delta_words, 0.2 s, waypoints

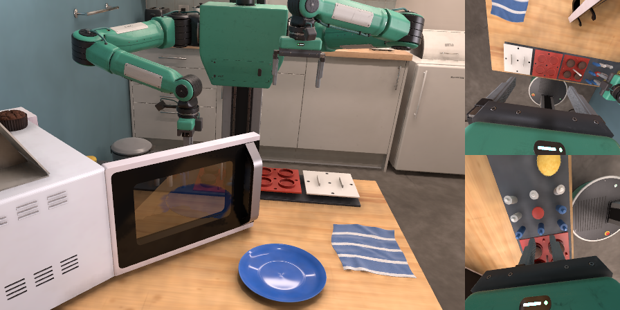R -120 530 1210, 0 100 0, 8 0 100, 29. L 191 275 1147, 0 100 0, -100 0 9, 110. Base. Camera 634, 2 41 91, 100 -4 0

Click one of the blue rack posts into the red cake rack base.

R left 6 down 4 near 2 tipaway 0 L right 1 B500500500
